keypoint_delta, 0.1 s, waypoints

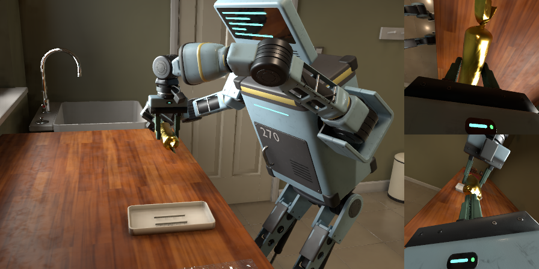R -123 347 1238, 26 0 -96, -78 -59 -21, 2. L -94 344 1129, -1 100 1, -97 0 -26, 45. Camera 495, 1 29 96, 100 -4 0

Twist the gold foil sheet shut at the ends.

R500501500506497502494499499 L500500499505500501496500498
